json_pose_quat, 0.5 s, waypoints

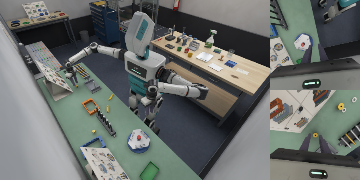R 435 -612 910, 0 0 -100, -91 -42 0, 37. L 355 294 1112, 0 0 -100, -97 26 0, 28. Base. Camera 874 599 1935, -54 -45 -71, -64 76 0
{"right": {"position": [0.435, -0.612, 0.910], "rotation": [0.002, 0.842, -0.539, 0.000], "gripper": 0.037}, "left": {"position": [0.355, 0.294, 1.112], "rotation": [0.001, -0.609, 0.793, 0.000], "gripper": 0.028}, "base": [0.000, 0.000, 0.000]}

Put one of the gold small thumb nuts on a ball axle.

{"right": {"position": [0.433, -0.612, 0.878], "rotation": [-0.001, 0.842, -0.539, 0.001]}, "base": [-0.001, 0.000, 0.000]}
